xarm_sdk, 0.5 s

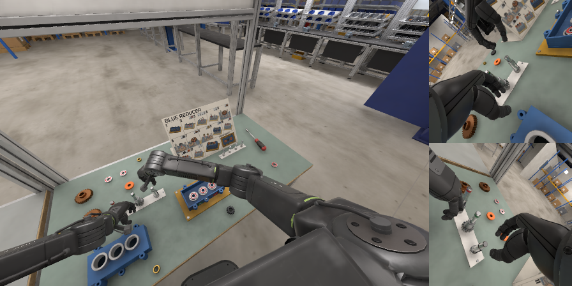R 523 127 1000, -1 -1 -100, 73 69 -1, 27, tips 13 20 105, 20 59 105, 5 59 105, -8 34 56, -18 33 50. L 424 220 952, 0 -1 -100, -98 18 0, 26, tips 13 -20 105, 20 -59 105, 5 -59 105, -8 -34 55, -18 -33 50. Base. Head -20 45. Camera 130 -25 1563, 66 -24 -71, -34 -94 0
right.set_servo_cartesian([522.6, 127.3, 1000.0, -179.4, 0.1, 133.3])
right.set_gripper_position(282)
right.move_thumb(12.5, 19.6, 104.5)
right.move_index(19.9, 58.7, 104.9)
right.move_middle(5.4, 59.2, 105.1)
right.move_ring(-8.0, 34.0, 55.7)
right.move_little(-17.6, 32.8, 49.9)
left.set_servo_cartesian([423.6, 220.5, 952.0, -179.8, -0.4, -100.2])
left.set_gripper_position(279)
left.move_thumb(12.8, -20.0, 104.6)
left.move_index(20.0, -59.2, 105.1)
left.move_middle(5.0, -59.0, 105.0)
left.move_ring(-8.4, -33.6, 55.4)
left.move_little(-17.9, -32.8, 50.0)
base.move(0.0, 0.0, 0.0)
head.move(-20.2, 45.4)

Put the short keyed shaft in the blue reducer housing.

right.set_servo_cartesian([524.3, 136.2, 989.5, -180.1, 0.2, 132.7])
right.set_gripper_position(284)
right.move_thumb(12.7, 19.6, 104.6)
right.move_index(19.9, 58.6, 104.9)
right.move_middle(5.4, 58.9, 105.2)
right.move_ring(-8.0, 34.0, 55.8)
right.move_little(-17.5, 32.8, 49.9)
left.set_servo_cartesian([424.1, 220.1, 951.3, -179.9, -0.4, -100.2])
left.set_gripper_position(284)
left.move_thumb(12.9, -19.7, 104.6)
left.move_index(20.0, -59.1, 105.8)
left.move_middle(5.8, -59.5, 105.4)
left.move_ring(-8.4, -33.6, 54.7)
left.move_little(-17.8, -32.8, 50.1)
base.move(-0.1, 0.0, 0.0)
